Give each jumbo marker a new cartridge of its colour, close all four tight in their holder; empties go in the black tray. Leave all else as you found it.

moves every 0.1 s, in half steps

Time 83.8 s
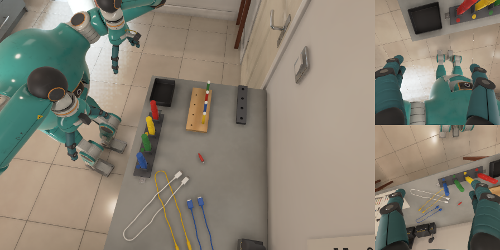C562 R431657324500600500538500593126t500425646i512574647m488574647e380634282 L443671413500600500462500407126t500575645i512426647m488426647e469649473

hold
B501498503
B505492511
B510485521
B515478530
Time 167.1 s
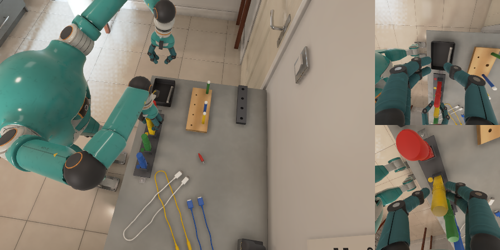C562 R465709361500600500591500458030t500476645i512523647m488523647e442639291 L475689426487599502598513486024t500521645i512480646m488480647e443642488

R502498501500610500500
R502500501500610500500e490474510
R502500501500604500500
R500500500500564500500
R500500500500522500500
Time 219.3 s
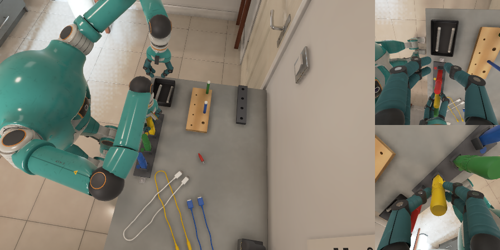C562 R466709361500600500421500438020t500481646i512518646m488518647e448661289 L473689408487599502598513486025t500522645i512480646m488479646e452639476

R500500497500596500500t500522490i500484494m500483493e495486496
R500500497500606500500t500527486i500480491m500478490
R500500497500610500500t500524487i500482492m500480491
R500500497500612500500t500523489i500482493m500480492e494480495
R500500497500612500500t500522489
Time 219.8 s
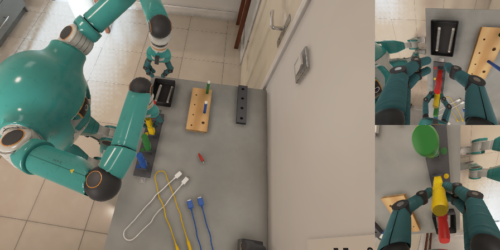C562 R466709360500600500403500524015t500484644i512517646m488516646e447657288 L473689408487599502598513486025t500522645i512480646m488479646e452639476

R498500499500610500500
R498500499500610500500
R498498499500610500500e494480501
R497500500500610500500
R496500499500610500500
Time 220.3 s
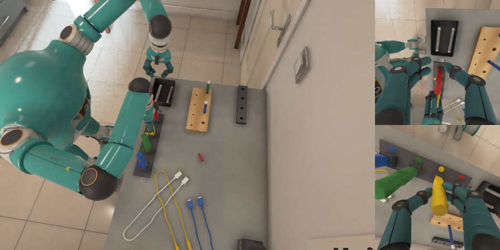C562 R466709360500600500482500598015t500484644i512517646m488516646e446653288 L473689408487599502598513486025t500522645i512480646m488479646e452639476

R497500500500610500500e494480501
R497500500500610500500
R497500500500612500500
R499500502499612502500t500521490m500481492e495480506
R499500502499610502500
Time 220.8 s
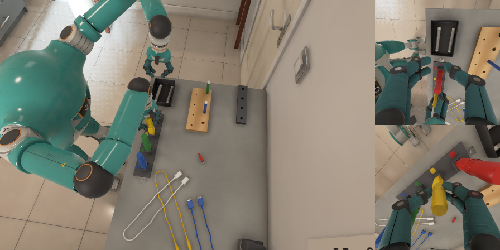C562 R465709361500600500576500565015t500484644i512517646m488516646e445648289 L473689408487599502598513486025t500522645i512480646m488479646e452639476

R499500502500610500500
R499500502500610500500e493478505
R500500503500610500500
R500500503500610500500
R500498503500610500500e492476507
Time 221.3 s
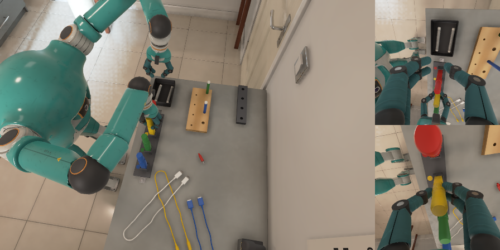C562 R465709361500600500595500468015t500484644i512517646m488516646e443643290 L473689408487599502598513486025t500522645i512480646m488479646e452639476

R502498501500610500500
R502498501500612500500
R502500501500612500500m500481493e491476508
R502500501500602500500
R502500501500564500500
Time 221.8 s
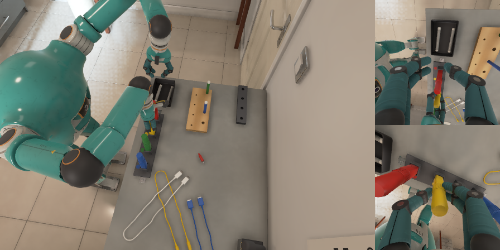C562 R466709361500600500526500403015t500484644i512517646m488516646e441637292 L473689408487599502598513486025t500522645i512480646m488479646e452639476

Ri500483493
Rt500520491m500482493
hold
Rt500515494i500487496m500486495
Rt500505498i500496499m500495499
R500500500500490500500t500499500i500501500m500501500
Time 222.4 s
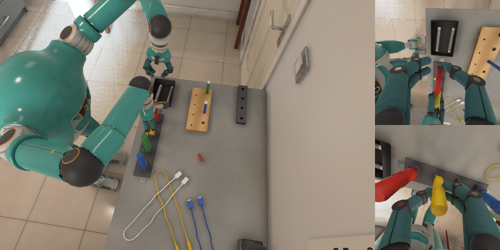C562 R466709361500600500523500403017t500482645i512517646m488517647e441636293 L473689408487599502598513486025t500522645i512480646m488479646e452639476

R500500500500454500500t500498500i500502500m500502500
R497500500502418501500t500498500i500503500m500503500e505514494
R497498500502402501500t500497500i500504500m500504500
R498498499500400500500
R498500499500400500500t500498500m500504500e506518492
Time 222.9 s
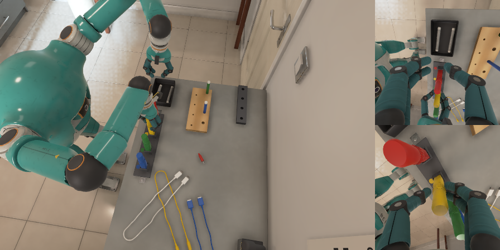C562 R465709361500600500586500448026t500479645i512522646m488521647e442640291 L473689408487599502598513486025t500522645i512480646m488479646e452639476

R498502499500400500500t500498500
R498500499500398500500t500498500i500501500
R498502499500398500500t500498500e505518494
R501502498500398500500
R501500498500398500500
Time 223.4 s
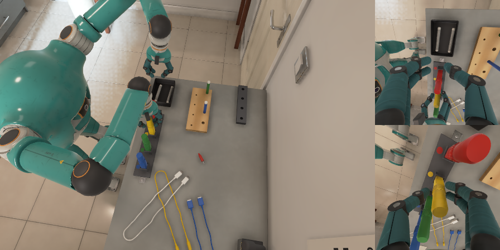C562 R465709361500600500591500541030t500476645i512523646m488523647e444646290 L473689408487599502598513486025t500522645i512480646m488479646e452639476

R500500497500400500500t500499500e504516495
R500500497500400500500
R501500498500398500500
R503500500500400500500e504514498
R503500500500400500500
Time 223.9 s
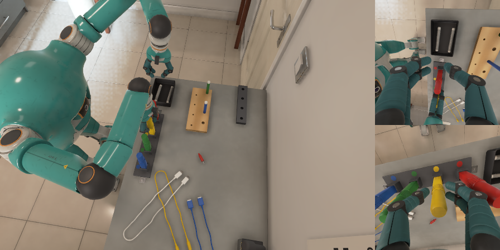C562 R465709361500600500519500598031t500475645i512523646m488523647e445650288 L473689408487599502598513486025t500522645i512480646m488479646e452639476

R501498498500398500500
R501500498500398500500
R503500500500398500500e504514501
R504500501500398500500
R502500501500398500500
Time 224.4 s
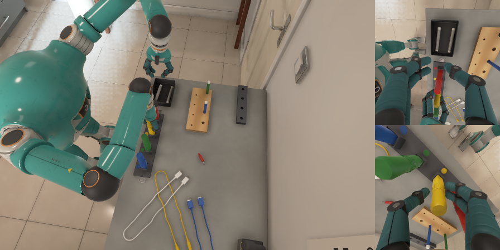C562 R466709360500600500430500572031t500475645i512523646m488523647e447655288 L473689408487599502598513486025t500522645i512480646m488479646e452639476

R500502503500400500500e505512504
R502502501498400499500
R502500501498398499500
R499500502500406500500e503510503
R500500500500442500500
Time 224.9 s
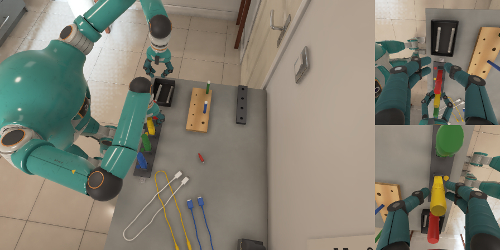C562 R466709361500600500400500491031t500475645i512523646m488523647e448659289 L473689408487599502598513486025t500522645i512480646m488479646e452639476

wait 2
R500500500500500500500
hold
Rt500504500i500496500m500495500
Rt500510500
R500500500500502500500t500504500i500496500m500495500
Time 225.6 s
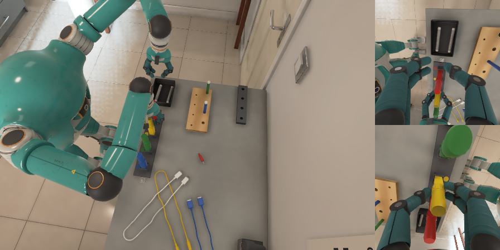C562 R466709361500600500401500487022t500481645i512520646m488520647e448659289 L473689408487599502598513486025t500522645i512480646m488479646e452639476

R500500500500506500500t500504500i500496500m500494500
R500500500500516500500t500499500i500496500m500499499
R498500499500546500500i500495500
R498500499500576500500t500507498i500497499m500494498
R498500499500594500500t500520492i500489496m500484495e495486496
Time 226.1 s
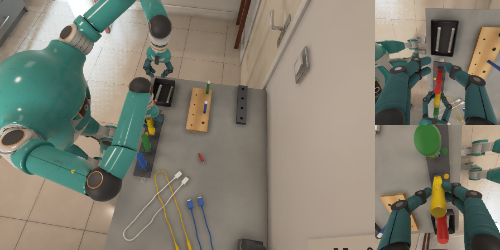C562 R466709360500600500405500530018t500482645i512516646m488518646e448658289 L473689408487599502598513486025t500522645i512480646m488479646e452639476

R498500499500600500500t500527487i500484493m500479492
R500500500500602500500t500523489i500486494m500481493e496484499
R498500499500602500500i500486494m500480492
R498500499500602500500t500520490
R497500500500602500500e494480501
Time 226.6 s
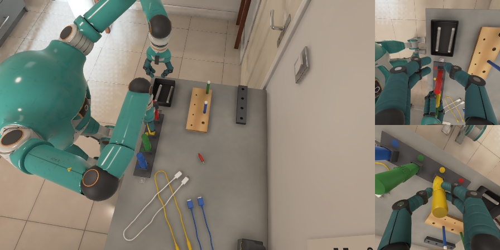C562 R466710360500600500470500595015t500484645i512515646m488518646e446654288 L473689408487599502598513486025t500522645i512480646m488479646e452639476

R497500500500602500500t500520491i500487495
R497498500500602500500t500521490i500486494m500479492
R499500502500602500500t500524488i500484493m500477491e496484502
R499500502500602500500t500520491i500487495m500480493
R499500502500602500500t500523489i500485494m500478491e495480503
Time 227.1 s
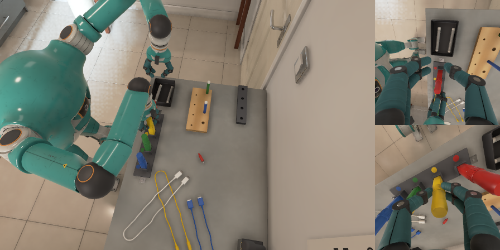C562 R465710361500600500561500579015t500484645i512515646m488518647e445649289 L473689408487599502598513486025t500522645i512480646m488479646e452639476

R499500502500598500500t500522489i500486494m500479491
R500500500500574500500t500519491i500488495m500481492
R500500500500550500500
R500500500500538500500m500481493
R500500500502536501500
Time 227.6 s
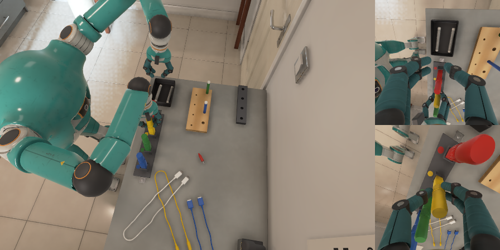C562 R465710361500600500594500533015t500484645i512515646m488518646e444647289 L473689408487599502598513486025t500522645i512480646m488479646e452639476

R500500500502536501500e496488502
R500500500499536502500t500521490i500486495m500479492
R500500500499536502500t500524488i500484493m500477490
R500500500500536500500t500526486i500482492m500475489
R500500500500536500500t500527485i500481492m500474488 L500500500
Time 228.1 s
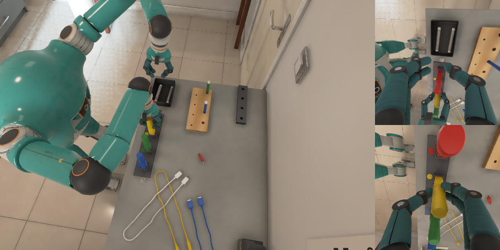C562 R465710361500600500600500500015t500484645i512514645m488518646e444644290 L473689408487599502598513486025t500522645i512480646m488479646e452639476

R498498499500534500500i500482492
R498498499500526500500
R498498499500518500500t500527486
R498498499500514500500
R498498499500514500500
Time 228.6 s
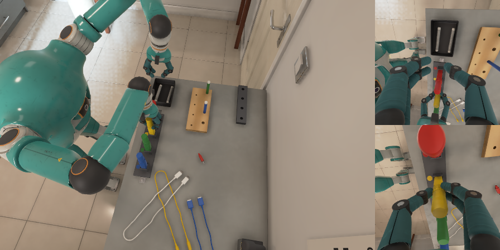C562 R465710361500600500598500480015t500484645i512514645m488518646e444643290 L473689408487599502598513486025t500522645i512480646m488479646e452639476

R498498499500512500500
R500500500500498500500
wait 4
Rt500523489i500485494m500477490
Rt500510496i500494498m500490497
Rt500499500i500501500m500501500
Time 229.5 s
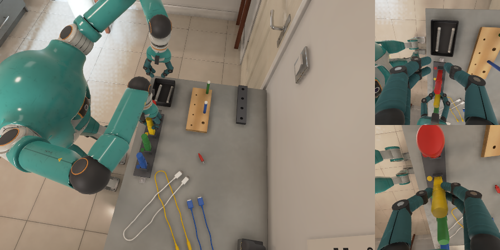C562 R465710361501600500598499480016t500483645i512515646m488518647e444644290 L473689408487599502598513486025t500522645i512480646m488479646e452639476

Rt500498500i500502500m500502500
Rt500497500i500503500m500503500
R498500499500502500500t500497500i500504500m500503500
R500500500t500494500i500507500m500505500
Ri500507500m500503500
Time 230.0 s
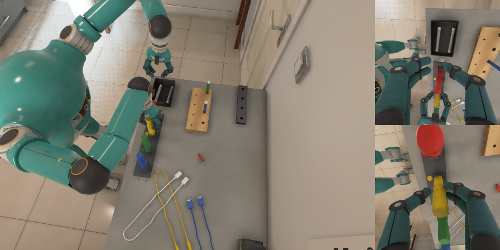C562 R465710361501600500598499479026t500478645i512519646m488523647e443643290 L473689408487599502598513486025t500522645i512480646m488479646e452639476

Ri500505501
hold
R500498500
R498482499500504500500
R500460497500510500500
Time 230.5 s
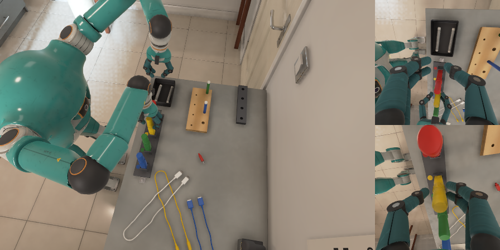C562 R465707361500600500597500477032t500475645i512525647m488524647e443643290 L473689408487599502598513486025t500522645i512480646m488479646e452639476

R501434498500518500500
R497414500502522501500
R497422495502528501500e477458500
R497444487499536502500
R499472476499550502500
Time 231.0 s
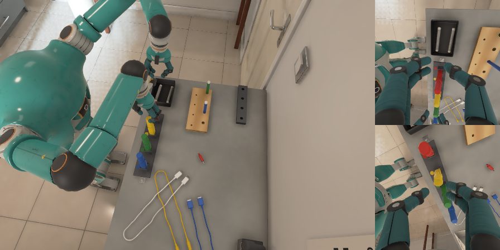C562 R465689359500600500587500451032t500475645i512525647m488524647e438633290 L472689408487599502598513486025t500522645i512480646m488479646e452639476

R498494465500562500500
R495506458500568500500
R494510457500570500500
R495512458500570500500e474490469
R497512459500568500500e473490470
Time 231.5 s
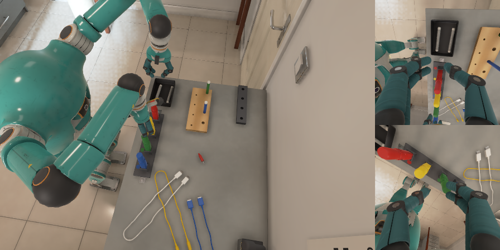C562 R464691348500600500540500408032t500475645i512525647m488524647e432631281 L473689408487599502598513486025t500522645i512480646m488479646e452639476

R498510465500558500500e479496475
R497508472499544502500e485498483
R498504483499526502500
hold
hold
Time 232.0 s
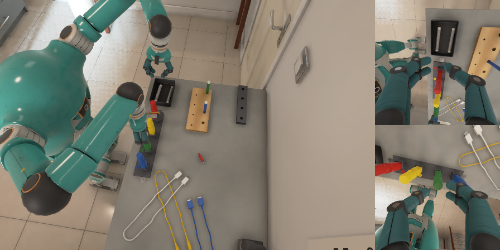C562 R463692342499600500513500401032t500475645i512525647m488524647e428631277 L473689408487599502598513486025t500522645i512480646m488479646e452639476

R502520501
R502542501
R500560503
R500568503
R502560501
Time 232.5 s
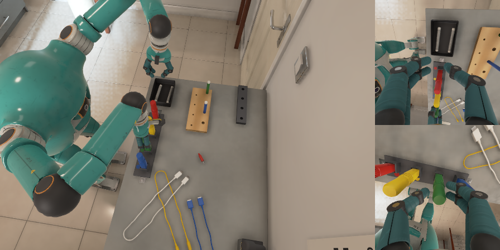C562 R463706343499600500513500401032t500475645i512525647m488524647e431635276 L473689408487599502598513486025t500522645i512480646m488479646e452639476

R503544500
R500522500
hold
R500500500
hold
Rt500503501i500495500m500495500
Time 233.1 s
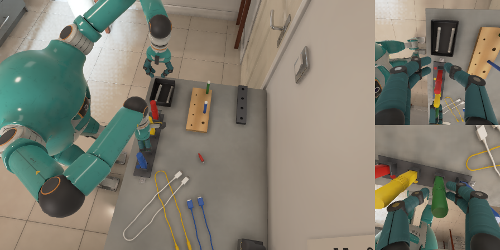C562 R464710343499600500513500401032t500475645i512524647m488524647e433638276 L473689408487599502598513486025t500522645i512480646m488479646e452639476

R500498500t500510501
R501498498501498498500t500505500i500494500m500494500
R501498498501494498500t500506500i500494500m500494500
R498500499500486500500i500494500m500494500e497496500
R498500499500456500500t500507497i500496498m500496498
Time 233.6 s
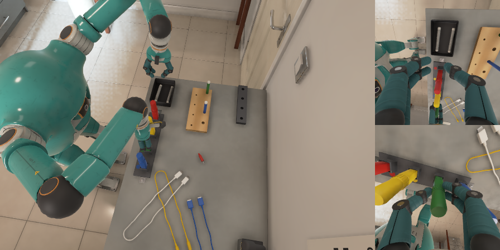C562 R464710343500600500523500403019t500481646i512517647m488518647e432638276 L473689408487599502598513486025t500522645i512480646m488479646e452639476

R498500499500422500500t500517492i500490495m500489495
R498500499500402500500t500523489i500485493m500485493e505516494
R498498499498394499500
R501498498498390499500t500526486i500480491m500482492
R501498498500388500500t500527486i500479491m500481492e504514495
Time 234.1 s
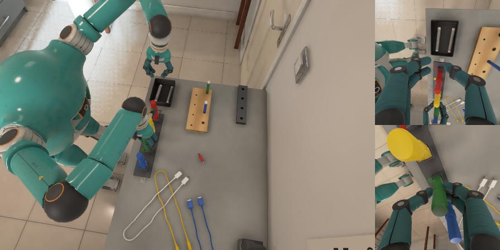C562 R463710342500600500588500452015t500484645i512517646m488516646e434642274 L473689408487599502598513486025t500522645i512480646m488479646e452639476

R501496498500388500500
R498498499500390500500t500527486i500478491
R500498497500390500500e502514494
R500500497500388500500
R501500498500388500500
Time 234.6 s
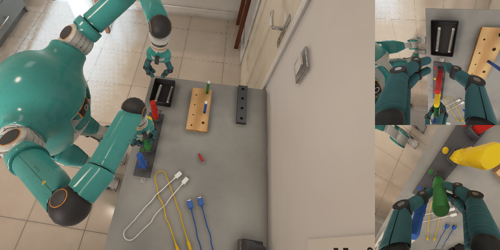C562 R463709342500600500579500561015t500485644i512518646m488516646e434646273 L473689408487599502598513486025t500522645i512480646m488479646e452639476

R501500498500390500500e504514498
R501500498500390500500t500525487
R501500498500390500500
R501500498500390500500e504512501
R503500500498388499500
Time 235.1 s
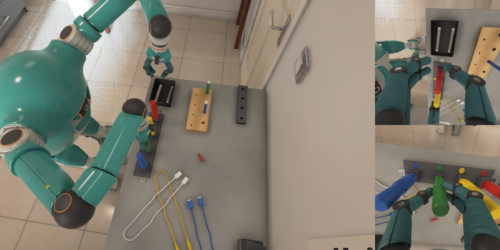C562 R463709341500600501487499599015t500485645i512518646m488516646e435650272 L473689408487599502598513486025t500522645i512480646m488479646e452639476

R503500500498390499500
R503500500500390500500e506514502
R502500501500390500500
R502500501498390499500
R502500501498388499500e504510501
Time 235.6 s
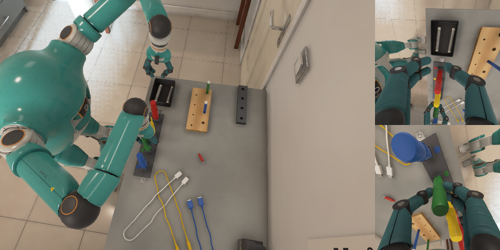C562 R464709342500600500408500539015t500485645i512518646m488516646e437655272 L473689408487599502598513486025t500522645i512480646m488479646e452639476

R502500501498388499500
R500498503500390500500
R500498503500390500500e504512501
R500500503500390500500
R500500503500398500500
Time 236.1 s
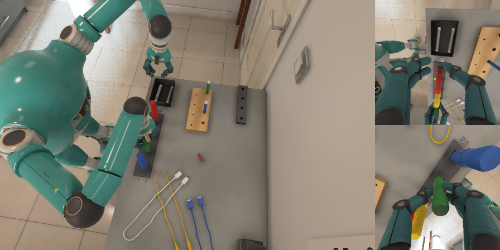C562 R464709342500600500419500441015t500485644i512518646m488516646e439658273 L473689408487599502598513486025t500522645i512480646m488479646e452639476

R500500500500436500500e502504501
R500500500501476498500
hold
hold
R500500500500504500500t500519491i500483493m500486494
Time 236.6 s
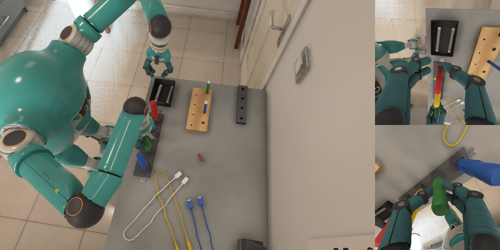C562 R464709342500600500432500426015t500485645i512518646m488516646e439659272 L473689408487599502598513486025t500522645i512480646m488479646e452639476

R500500500500512500500t500507497i500494498m500495498
R501500498500544500500t500499500i500501500m500501500
R501500498500582500500t500498500i500502500m500502500
R500500497500602500500t500497500i500503500m500503500e494484498
R500500497500608500500t500497500i500504500m500504500
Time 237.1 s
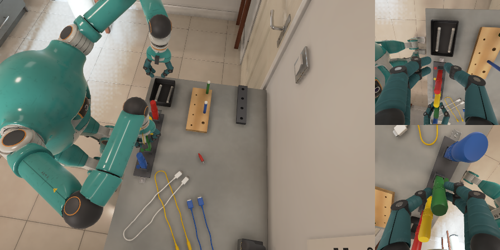C562 R464709342500600500402500481022t500481645i512521646m488520646e438657272 L473689408487599502598513486025t500522645i512480646m488479646e452639476

R500500497500610500500t500494500i500505500m500505500
R498500499500610500500i500502500m500503500e494484498
R498500499500610500500
R498500499500610500500
R498500499500610500500e494482501
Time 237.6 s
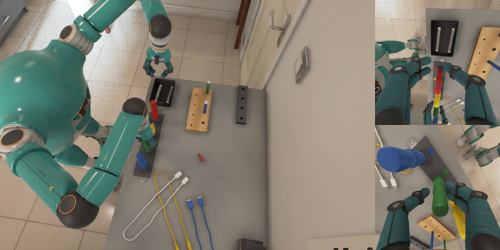C562 R464709342500600500434500575031t500476645i512524646m488523646e437654272 L473689408487599502598513486025t500522645i512480646m488479646e452639476

R498498499500610500500
R498500499500610500500
R498502499502610501500
R497500500502610501500e493480502
R497500500500612500500
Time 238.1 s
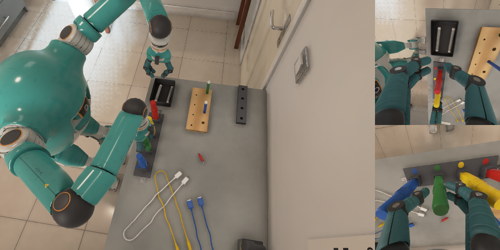C562 R463709341500600500532500595031t500475645i512524646m488523646e435649272 L473689408487599502598513486025t500522645i512480646m488479646e452639476

R497498503500612500500
R499500502500610500500
R499502502500610500500e496484505
R500500503500610500500
R500498503500610500500
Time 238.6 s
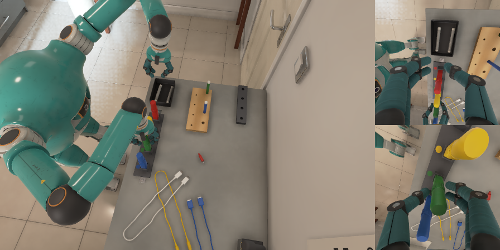C562 R463709342500600500598500520031t500475645i512524646m488523646e434645273 L473689408487599502598513486025t500522645i512480646m488479646e452639476

R500500503500610500500e495480506
R500500503500610500500
R502500501500610500500
R502500501500610500500e495482506
R503500503500610500500
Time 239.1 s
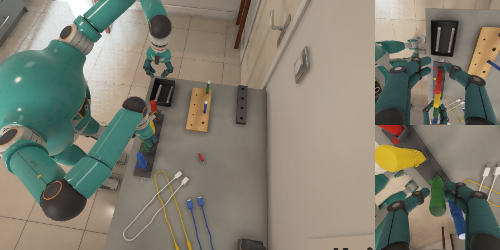C562 R463709343500600500567500425031t500475645i512524646m488523646e433640275 L473689408487599502598513486025t500522645i512480646m488479646e452639476

R502500501500610500500
R502500501500602500500e495482506
R500500500500564500500
R500500500500522500500
R500500500500504500500
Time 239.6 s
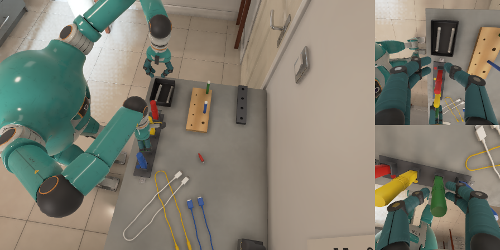C562 R464709343500600500513500401031t500475645i512524646m488523646e432637276 L473689408487599502598513486025t500522645i512480646m488479646e452639476

hold
R500500500t500503500i500496500m500497500
R500500500500498500500t500504500i500495500m500496500
R500500500500496500500
R500500500500494500500t500504500i500495500m500496500
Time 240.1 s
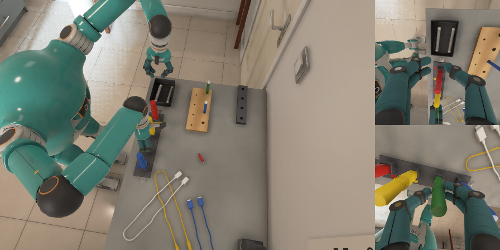C562 R464709343500600500515500401023t500479645i512519646m488520646e432637276 L473689408487599502598513486025t500522645i512480646m488479646e452639476

R500502500500486500500t500504500i500496500m500496500
R500500500500456500500t500504500
R498500499500422500500t500509497i500493498m500493498
R498500499500402500500t500519491i500485494m500485494e502512494
R498500499500394500500t500524488i500481492m500481492
